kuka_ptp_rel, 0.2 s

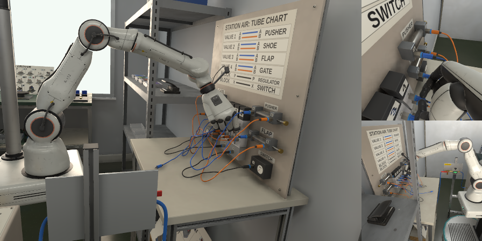R joints 9 22 87 -45 55 106, 766 -184 1033, 57 16 -80, -15 -94 -29, 0, tips 23 55 154, 26 79 157, 9 64 89, -14 61 80, -31 59 72. Torso joints 463. Base. Camera 73 -988 1311, 46 85 -24, 88 -46 8

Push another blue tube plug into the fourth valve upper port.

PTP_REL {A1 -0.01, A2 0.07, A3 -0.11, A4 0.00, A5 0.05, A6 -0.03}
SET_thumb({thumb_x -1.8, thumb_y -12.9, thumb_z 5.6})
SET_index({index_x -1.9, index_y 11.7, index_z 5.4})
SET_middle({middle_x 0.0, middle_y -0.1, middle_z 4.5})
SET_ring({ring_x 0.2, ring_y -1.4, ring_z 4.1})
SET_little({little_x 0.0, little_y -1.0, little_z 3.1})
